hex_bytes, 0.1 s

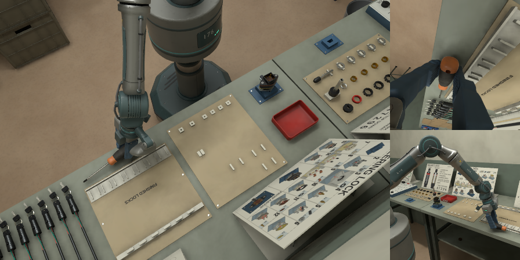R -272 936 365, -27 94 -21, 61 0 -79, 31. Camera 964, -5 90 43, 100 5 0

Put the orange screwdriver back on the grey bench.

80E800824800800800FFC
